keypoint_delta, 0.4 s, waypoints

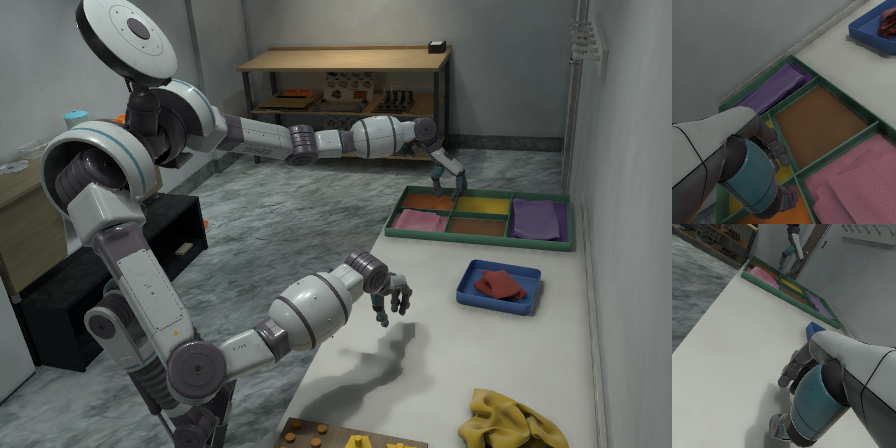R 76 957 1339, 5 100 7, 59 -8 80, 41, tips 21 27 153, 30 88 155, 6 88 155. L 331 930 2013, -11 99 4, -93 -12 34, 30, tips 22 -33 153, 30 -83 155, 6 -84 155. Base. Camera 1024, -3 45 89, 100 7 0

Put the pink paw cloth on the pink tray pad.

R500500500497500497502499504t500501500m500500500 L475498489503503468518499512t500501501i500498500m500499500 B500500500
